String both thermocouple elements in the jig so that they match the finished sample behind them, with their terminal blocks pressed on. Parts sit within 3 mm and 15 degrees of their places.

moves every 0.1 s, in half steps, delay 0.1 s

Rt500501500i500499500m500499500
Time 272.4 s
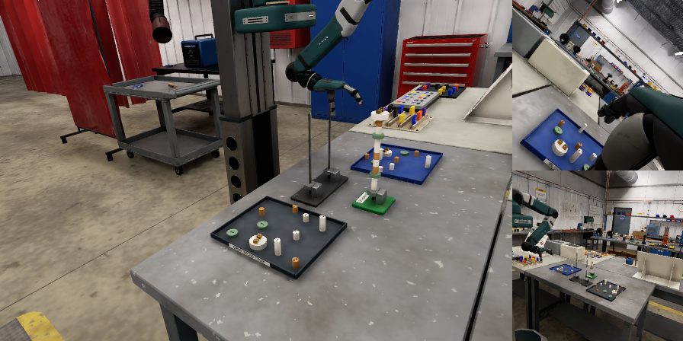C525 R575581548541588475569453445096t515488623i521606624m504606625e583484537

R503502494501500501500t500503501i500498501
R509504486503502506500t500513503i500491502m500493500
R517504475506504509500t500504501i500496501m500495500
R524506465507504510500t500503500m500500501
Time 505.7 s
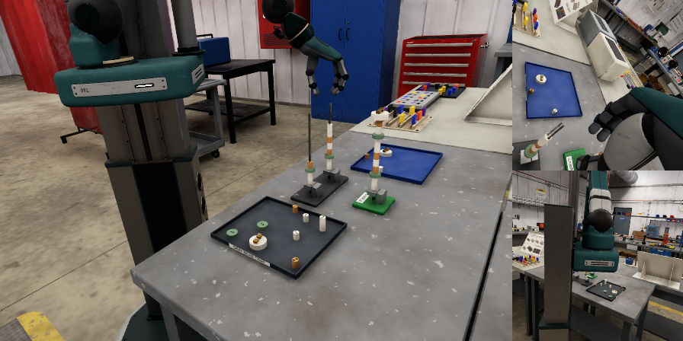C525 R540547465501600500600499505031t515524624i522569625m504570626e459423457

R465500422500516500500
R467500421500518500500
R467500421499518501500
R465500419499518501500
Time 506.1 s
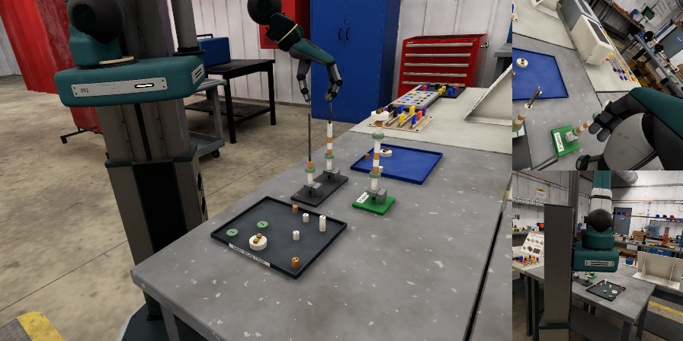C525 R533547449501600500600499492031t515524624i522569625m504570626e455420451

R467500418499518501500t500502500m500499500
R465502419499520501500t500501500
R465508422500520500500
R472530438500516500500
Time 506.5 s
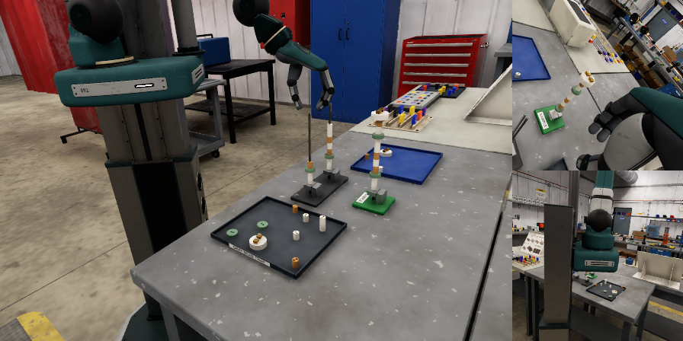C525 R526547433501600500597499477029t515525624i522569625m504569625e452419445

R481558455499510501500
R492574474
R499580490t500501500
R497582497t500501500i500499500
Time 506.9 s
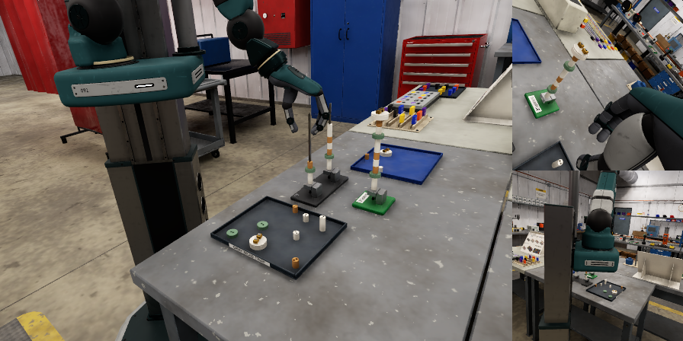C525 R523562427500600500596500473029t515525624i522569625m504569625e463427440

R497582497t500500501
R499582499t500499500
R497582500t499500500
R499580501t500500499
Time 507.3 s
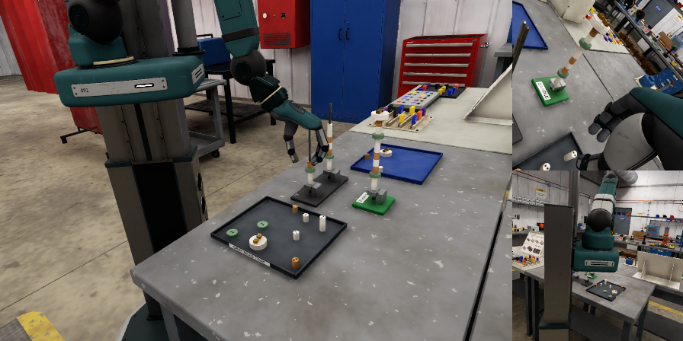C525 R523580427500600500596500473029t515525625i522569625m504569625e476441436

R500580500
R499572499
R499560499
R499544501t500500501
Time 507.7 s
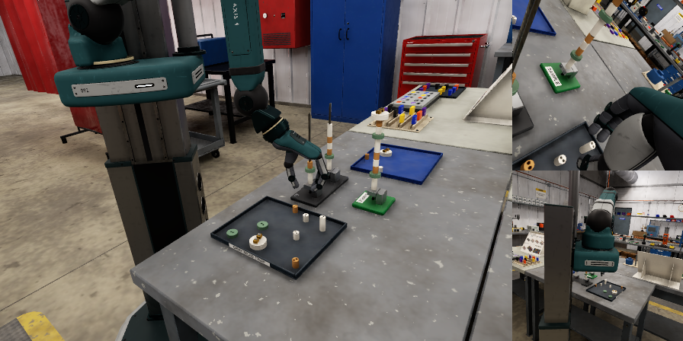C525 R523596427500600500596500473029t515525624i522569625m504569625e484455434

R499530501
R497514500
R499504499
hold
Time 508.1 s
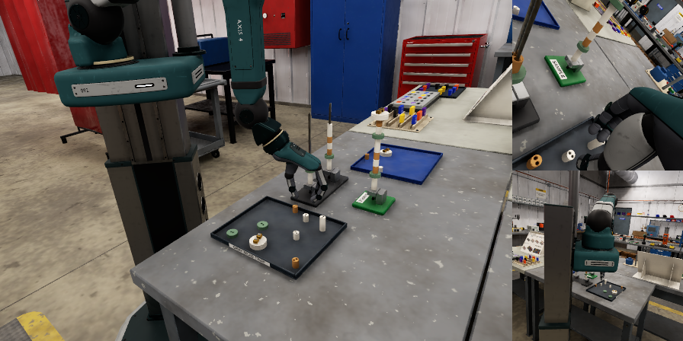C525 R523600427500600500596500473029t515525625i522569625m504569625e486459433

hold
R500504500m500499500
R501512501t500502500
R503518500t500501500i500499500m500499500
R501524499t500502500i499500500
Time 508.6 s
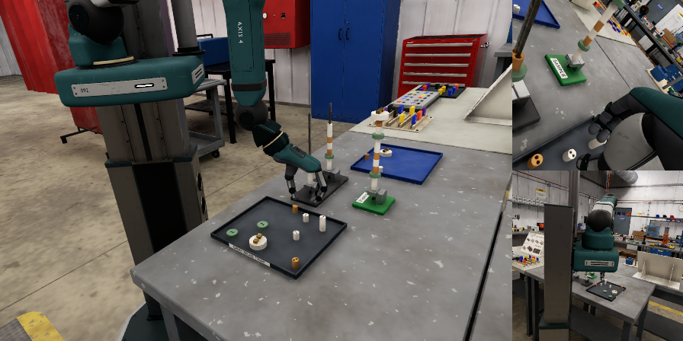C525 R523602427500600500596500473027t515526625i522569625m504568625e487462433

R500528500i500498500m500499500
R503530500i500501500
R500530500i500498500m500498500
R500528500t500502500i499500500m500499500
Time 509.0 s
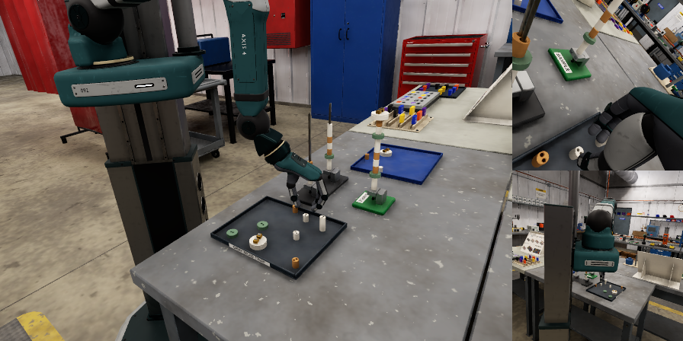C525 R523608427500600500596500473025t515527625i521568625m504567625e489468433

R500526500t500506498i500497499m500498499
R500522500t500501500i500498500m500499500
R500516500t500499500
R500510500
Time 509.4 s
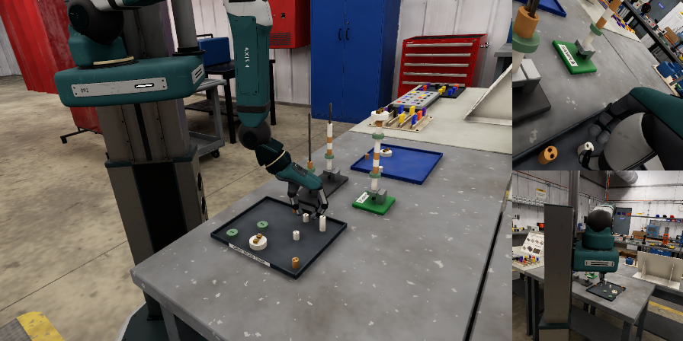C525 R523613427500600500596500473020t515530624i521565625m504565625e491473432

R500504500
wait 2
R500500500
Rt500505500i500496500m500495500
hold
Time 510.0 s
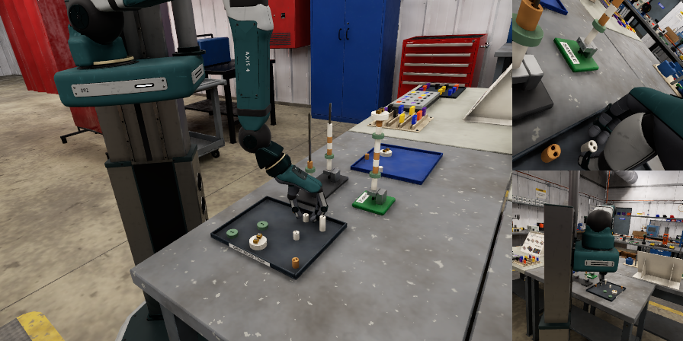C525 R523614427500600500596500473021t515529624i521565625m504565625e491473432

Rt500505500i500495500m500495500
Rt500505500i500495500m500495500
Rt500504500i500495500m500495500
Ri500495500m500494500
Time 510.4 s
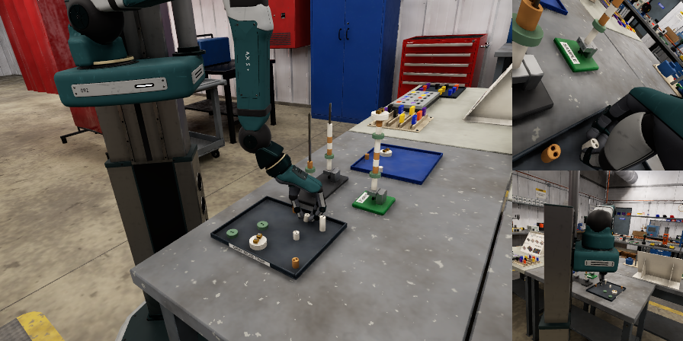C525 R523614427500600500596500473009t515534625i521559626m504558626e491473432

Rt500502499i500499499m500499499
Rt500507498i500497499m500499499
Rt501509497i500497498
Ri500496499m500498499
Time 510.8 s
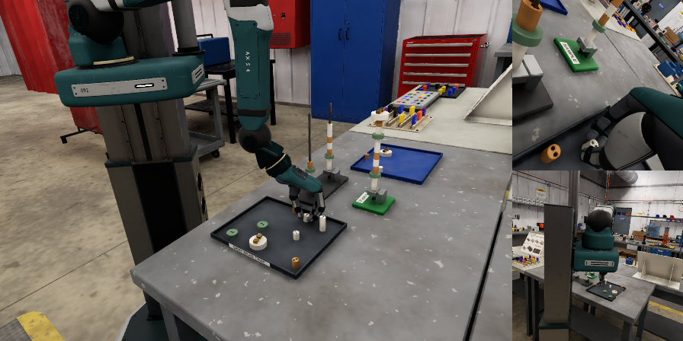C525 R523614427500600500596500473007t515535625i521558625m504557626e491473432

Rm500497499
R500498500
R500486500i499495498
R500470500
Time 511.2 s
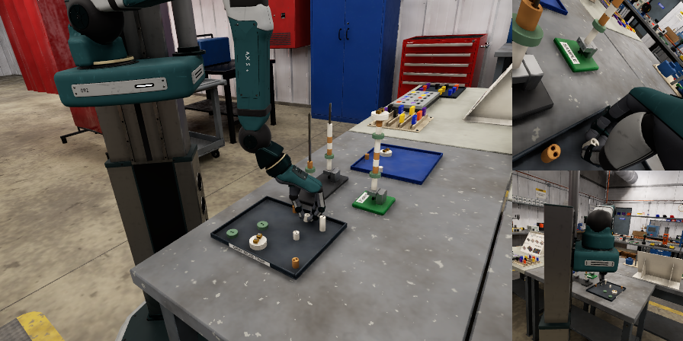C525 R523614427500600500596500473006t515536624i521558626m504557626e490472432

R499452501
R497438500
R499430499
R499426499
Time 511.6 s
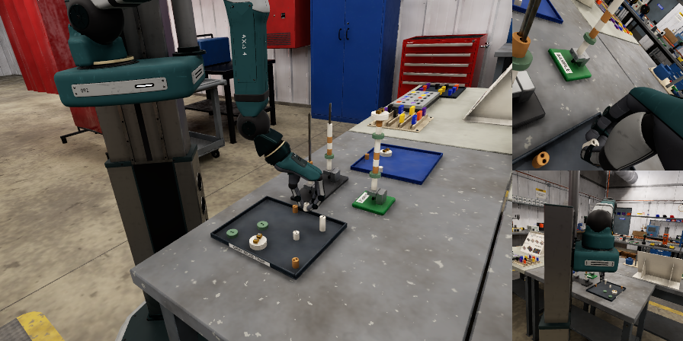C525 R523602427500600500596500473006t515536624i521557625m504557626e487460433

R500426500
R500426500
R499426501
R499424499
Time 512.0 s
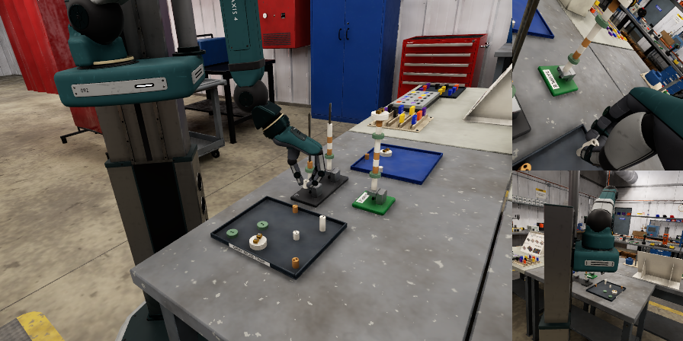C525 R523586427500600500596500473006t515536624i521557625m504557626e479445436

R499424499
R497426500
R500426500
R501424499
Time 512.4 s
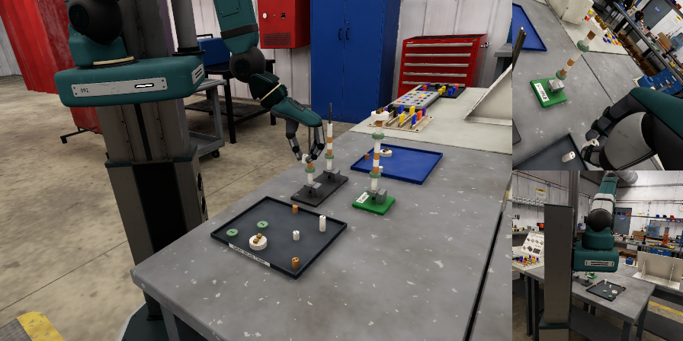C525 R523570427500600500596500473006t515536624i521557625m504557626e468431439

R500424500
R501426501
R501434501
R500446500
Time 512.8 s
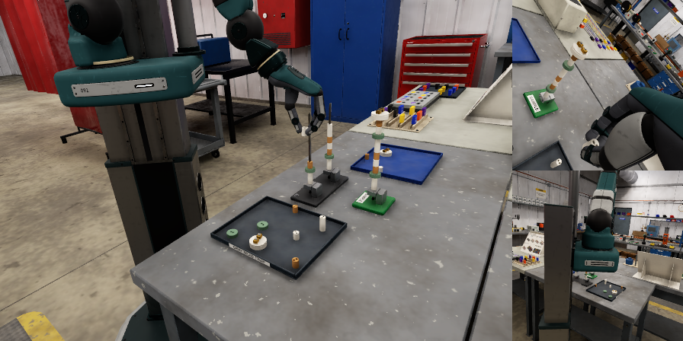C525 R523554427500600500596500473006t515536624i521557625m504557626e455421442

R500460500t500506498i500496499m500497498
R500474500
R500486500
hold
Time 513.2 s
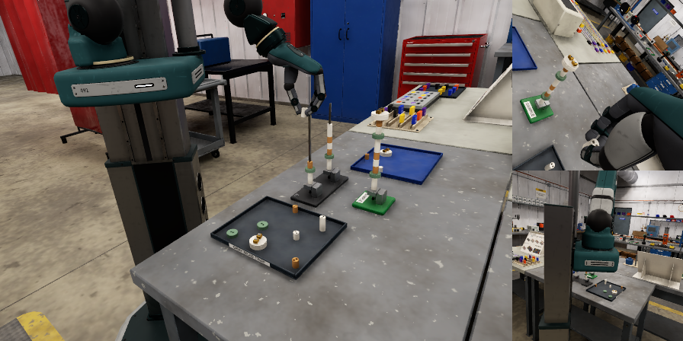C525 R523546427500600500596500473006t515536624i521557625m504556625e450418444

hold
hold
B498500497
B493500489
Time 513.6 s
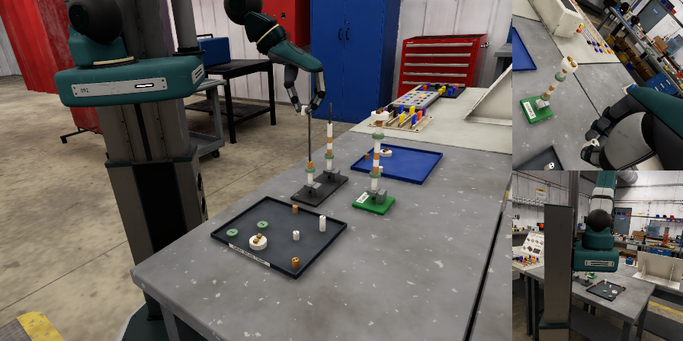C525 R523546427500600500596500473006t515536624i521557625m504556625e450418444

B486500476
B479501464
R499500501 B472501452
B466502444
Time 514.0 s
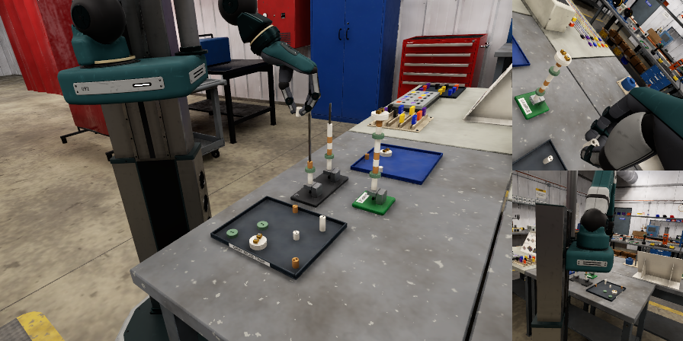C525 R518546424500600500593500463006t515536624i521557625m504556625e447418448

B461502435
B457503430
B455503426
R499500499500502500500 B454503424
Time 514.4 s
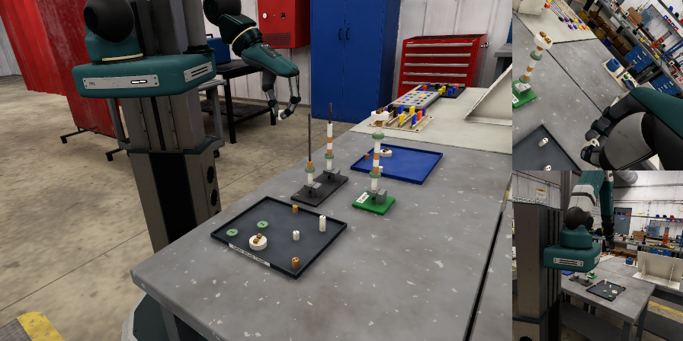C525 R508546421500600500583500444006t515536624i521557625m504556625e444418459

B454503424
B456503426
B458503430
B462503437
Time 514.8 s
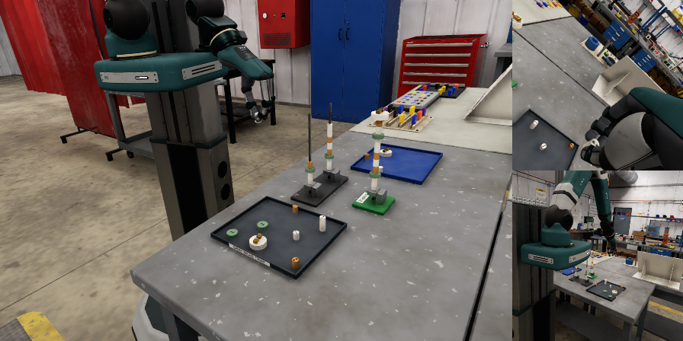C525 R496546419500600500568500427006t515536624i521557625m504556625e442418471

B468502447
R501500499 B474501459
B480501469
R500500500 B487501479
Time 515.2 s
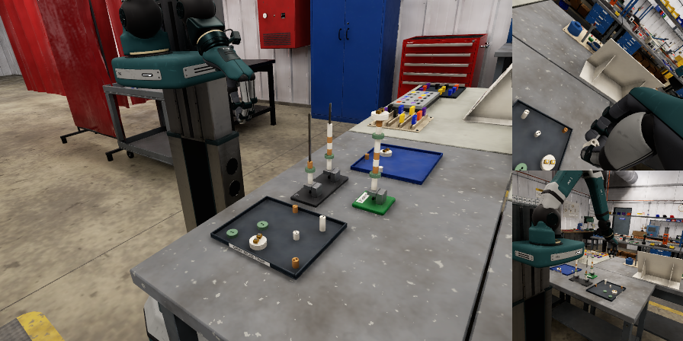C525 R489546420500600500558500418006t515536624i521557625m504556625e442418479

B495501491
R500500500500498500500
hold
R500500500500500500500
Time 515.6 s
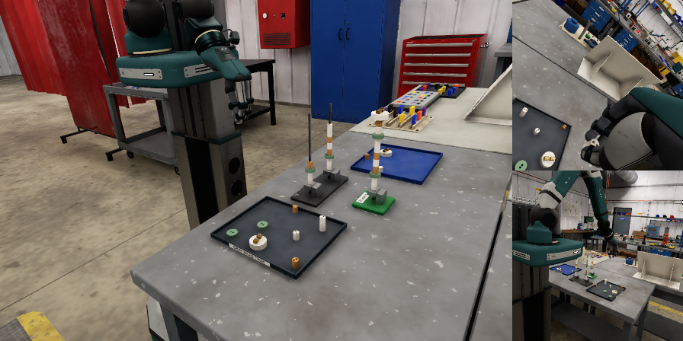C525 R488546420500600500557500418006t515536624i521557625m504556625e443418480

hold
hold
hold
R511500511500496500500 B500500500
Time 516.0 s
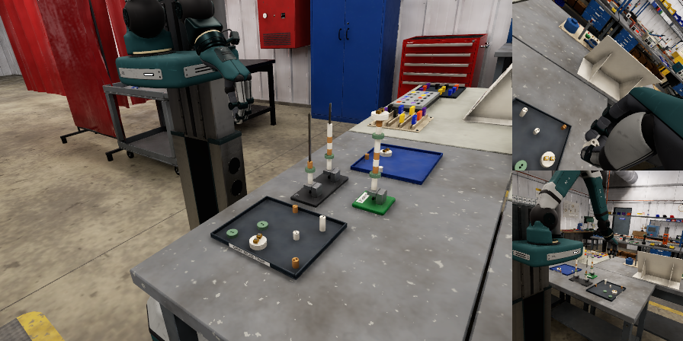C525 R488546420500600500557500418006t515536624i521557625m504556625e443418480

R525500526500492500500
R541500539500486500500
R552502547499482499500
R562502554499480499500
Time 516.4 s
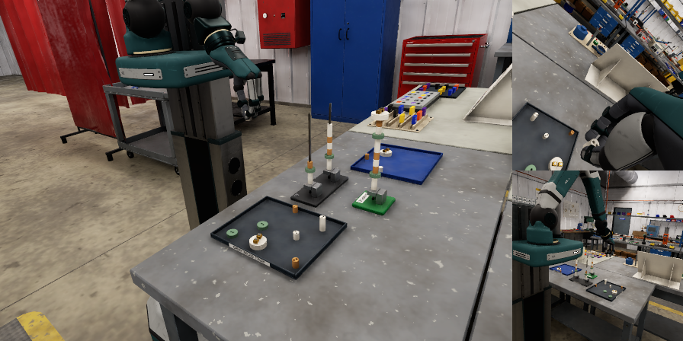C525 R496546427500600499564499424006t515536624i521557625m504556625e445418482

R565502560501480499500t499506499m501498500
R567502563501478499500
R569500564499478499500
R567500563500478497500
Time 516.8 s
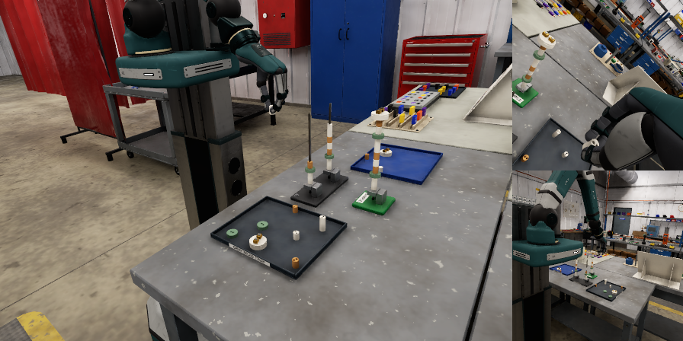C525 R510546440501600499576499435006t514536625i521557625m504557626e451418486

R566502564501480499500
R566502564501480499500
R567502563500480497500
R558506556500482497500
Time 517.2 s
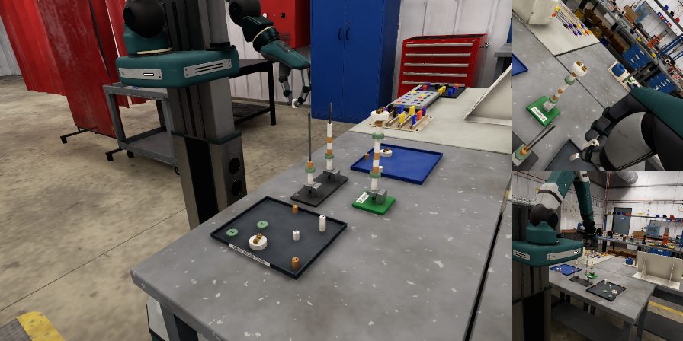C525 R524547452501600499585498447006t514536625i521557625m505557626e457420490

R546510547500486497500
R527516530t501507498m500497498
R510520513
R501514504
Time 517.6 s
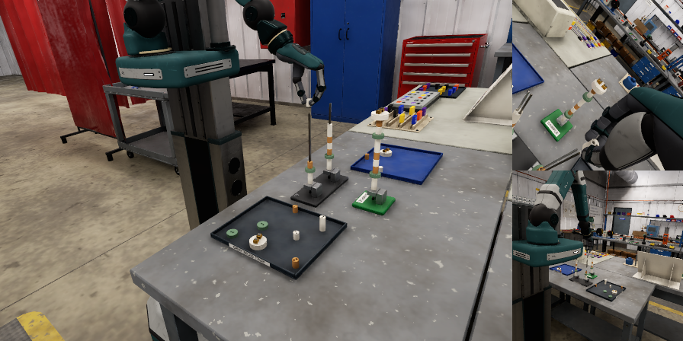C525 R530550459502600499588497452006t514536625i521557625m504557625e462422491

hold
hold
hold
R500502500
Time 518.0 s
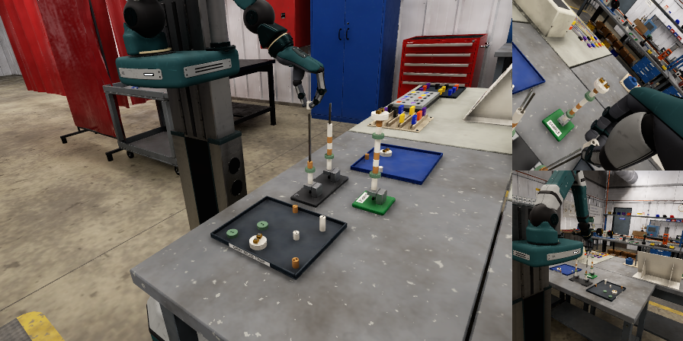C525 R530551459503600499588497452006t514536625i521557625m504557625e462423490

R500506500501502499500
R500508500
R500508500500502497500t502507498
R500506500500502497500
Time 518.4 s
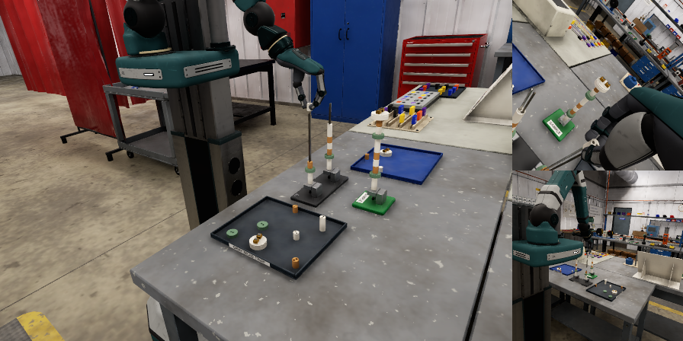C525 R530552459504600500587496451006t515536625i521557625m504557625e463424490

hold
hold
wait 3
R499502501
R497504500
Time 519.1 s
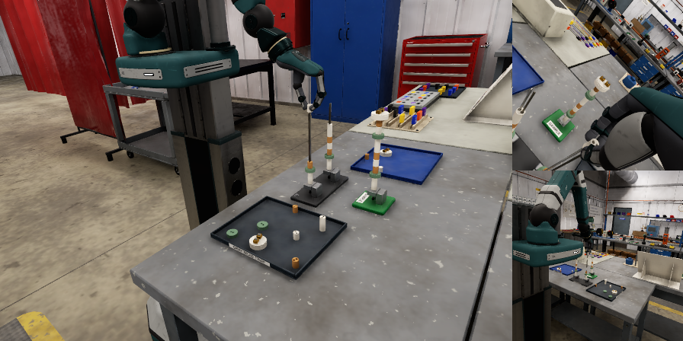C525 R530553459504600500587496451006t515536625i521557625m504557625e464424490

R499504499
R500504500
R500504500
R500504500
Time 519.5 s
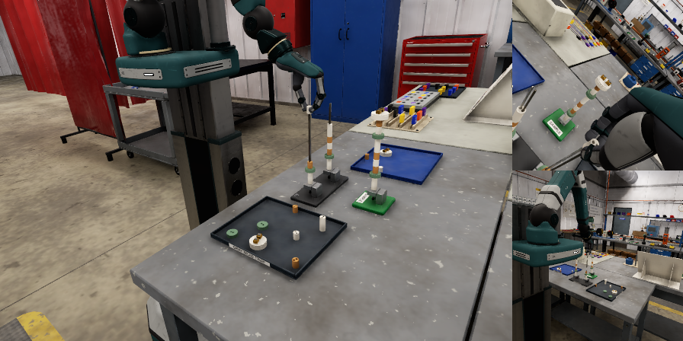C525 R530554459504600500587496451006t515536625i521557625m504557625e465425489

hold
R500502500
R500502500
R500502500
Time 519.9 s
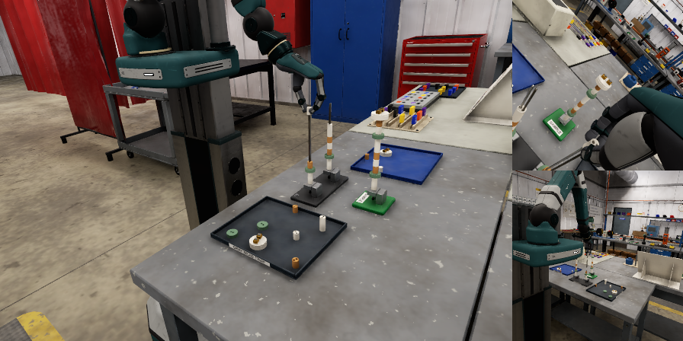C525 R530555459504600500587496451006t515536625i521557625m504557625e465425489

hold
hold
R499502501
R499506501
R500508500
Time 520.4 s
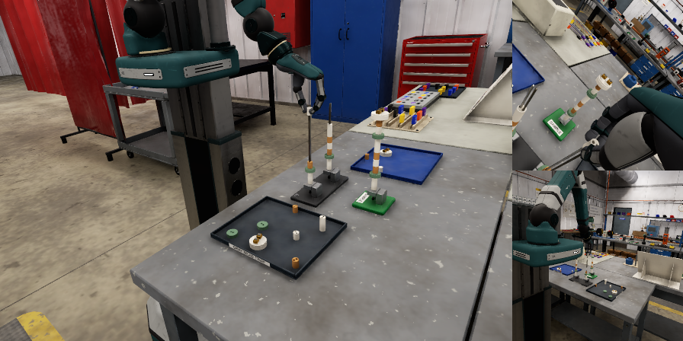C525 R530555459504600500587496451006t515536625i521557625m504557625e465425489

R500510500
R500510500
R500512500
R500510500
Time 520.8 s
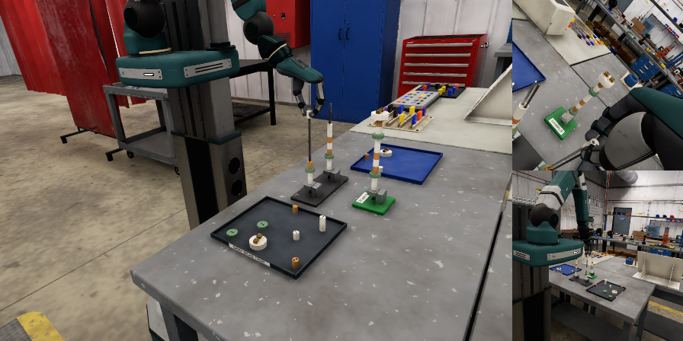C525 R530557459504600500587496451006t515536625i521557625m504557625e467427488

R500510500
hold
R500504500
hold
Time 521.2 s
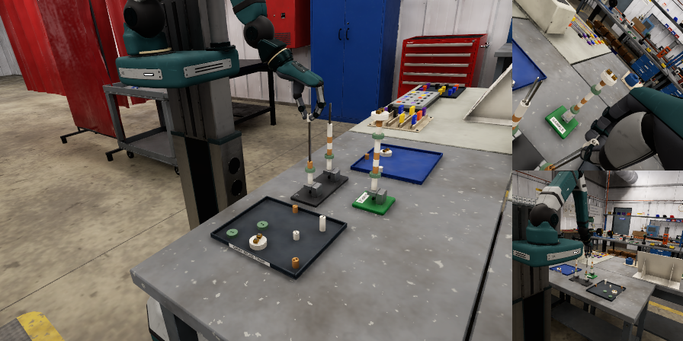C525 R530559459504600500587496451006t516536625i521557625m504557625e468428487

hold
hold
Rt500503499i500498499m500499500
Rt500501500i500499500m500499500
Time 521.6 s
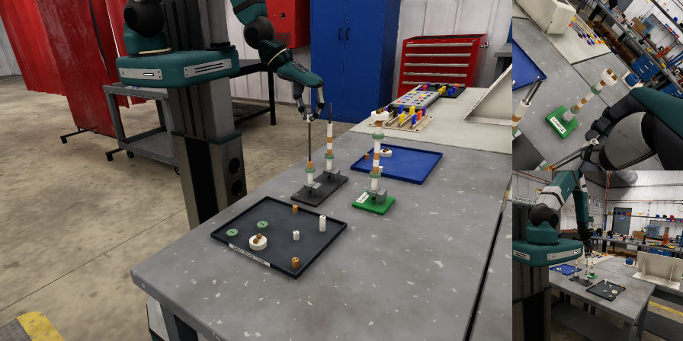C525 R530559459504600500587496451006t515536625i521557625m504557625e468428487

Rt500498500i500502500m500502500
Rt500496500i500504500m500504500
R499500501t500490500i500511500m500510500
Rt500489500i500512500m500512500
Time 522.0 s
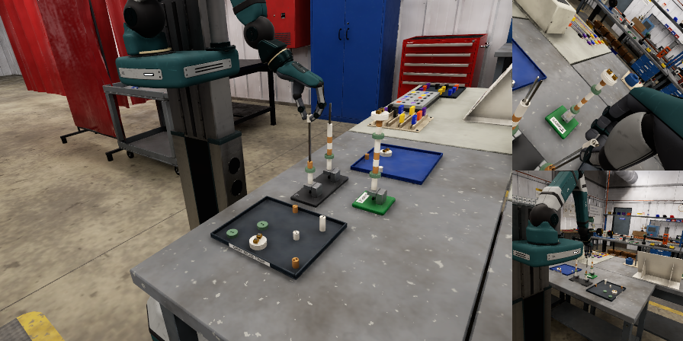C525 R530559459504600500587496451012t515533625i521560625m504560625e468428487

Rt500492500i500508500m500508500
Rt500497500
hold
hold
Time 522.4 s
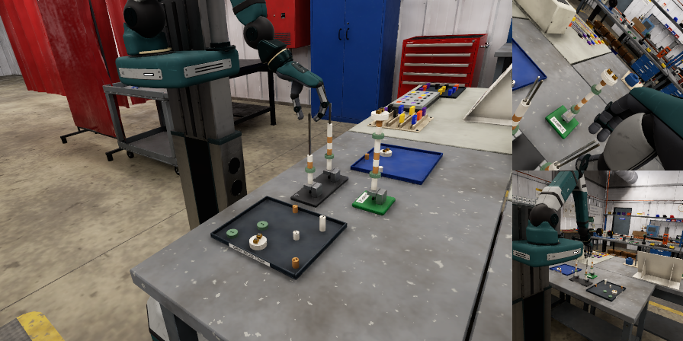C525 R530559459504600500587496451031t515523625i521570625m504570625e468428487

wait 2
R500484500
R499466499
R494450494501502501500
R490444484501504501500
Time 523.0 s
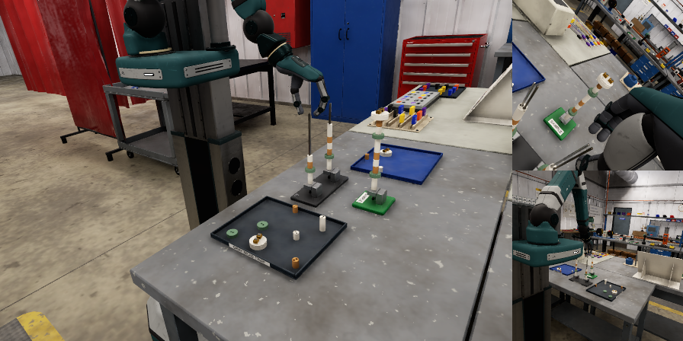C525 R530553458504600500587496450031t515523625i521570625m504570625e464424489

R476458462499510501500
R464480440499514501500
R458494429500518503500
R457506430501518501500t500501500i500499500
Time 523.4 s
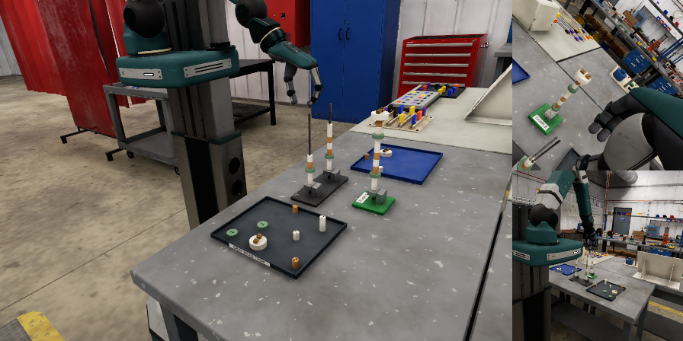C525 R523547448503600500582497442031t515523625i521570625m504570625e457421488

R464530443500514503500
R474554456499510501500
R486572474
R494580489m500499500
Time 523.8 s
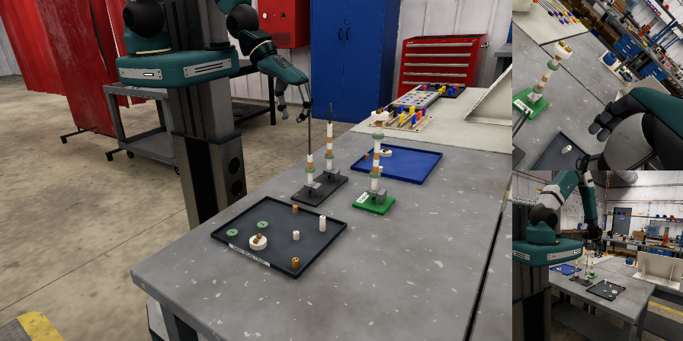C525 R518558439502600500577498436030t515524625i521569625m504570625e461427479

R497582497500500503500
R499582499
R499582499
R499582499
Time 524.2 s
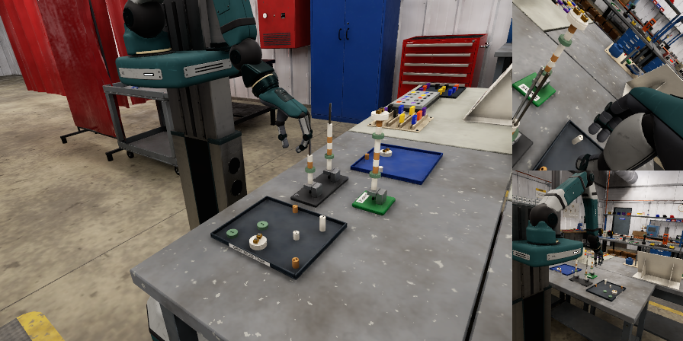C525 R518576438501600500577499436029t515524625i521569625m504569625e471440471

R500582500499498501500
R501580501
R500572500
R499562501500500500500
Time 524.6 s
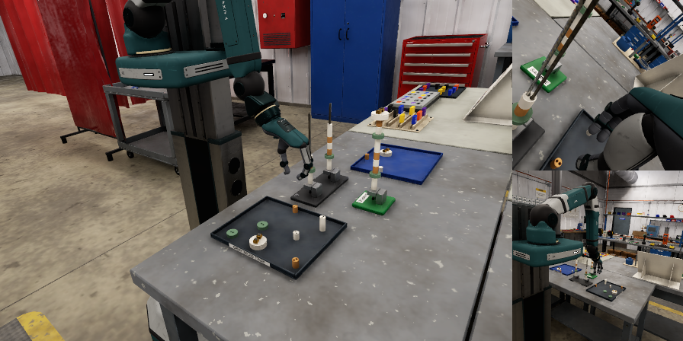C525 R518593438500600500578500437029t515524625i521569625m504569625e478454465

R499544501
R499528501500500500500
R500514500
R500504500
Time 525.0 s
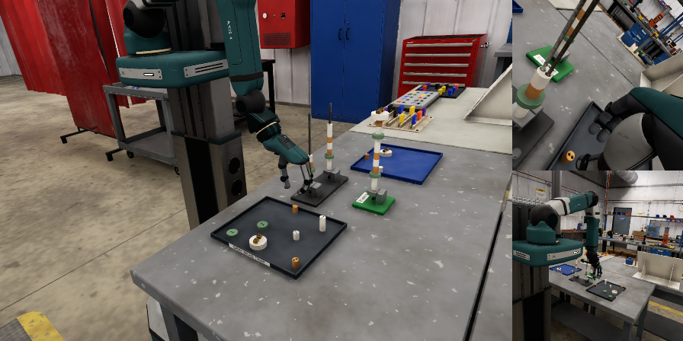C525 R518600438500600500578500437029t515524625i521569625m504569625e481461463

hold
hold
R500504500t500501499i500499500m500499500
R500512500t500502499i499500500
R500518500i500499500
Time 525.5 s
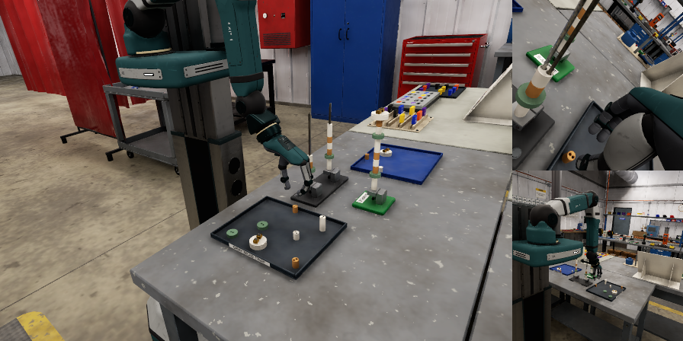C525 R518601438500600500578500437028t515525624i521569625m504568625e481462463

R499522501t499500500
R500526500t500503500i500497500m500499500
R500528500t500502500m500498500
R500528500t500503500
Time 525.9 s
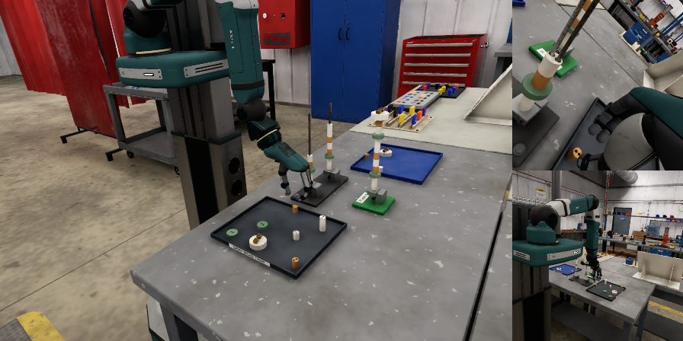C525 R518606438500600500578500437025t515527624i521567625m504567625e482467462

R499528499t500499500i500501500m499500500
R499524499t500503500i500498500m500499500
R500520500t500499500i500499500
R499514501t500503499i500497499
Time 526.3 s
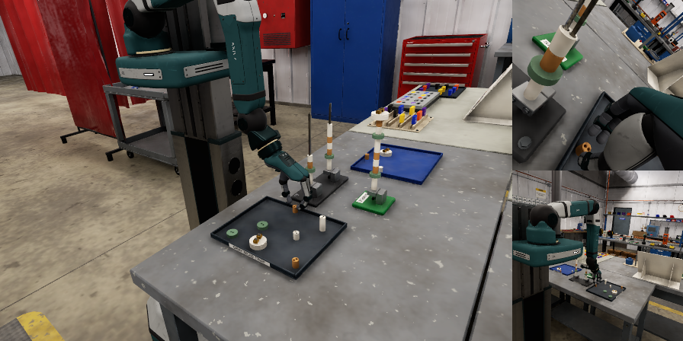C525 R518612438500600500578500437022t515529624i521565625m504566625e483472461

R499510501t500499500i500501500
Ri500501500
hold
R500500500
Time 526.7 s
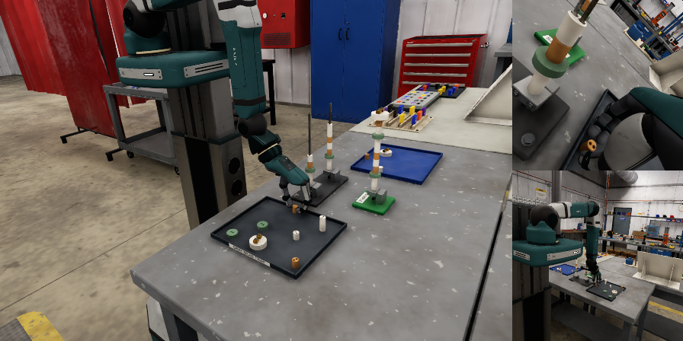C525 R517614438500600500578500437022t515529624i521565625m504565625e484473461

hold
Rt500504500i500496500m500495500
hold
Ri500496500m500495500
Rt500503500i500496500m500495500
Rt500503500i500496500m500495500
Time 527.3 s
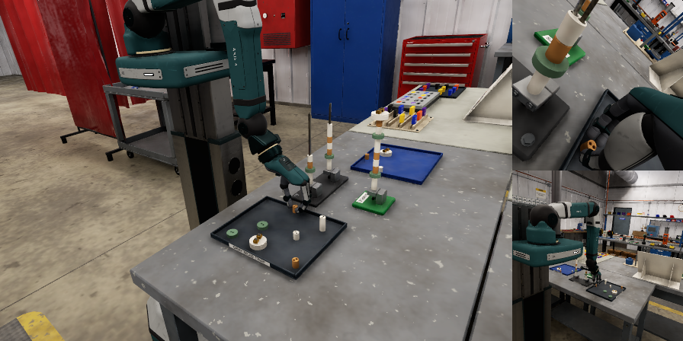C525 R517614438500600500578500437013t515532624i521561625m504560625e484474461

Rt500503500i500496500m500495500
Rt500499500i500495500m500495500
Ri500501500m500495500
Rt500504499i500499499m500500499
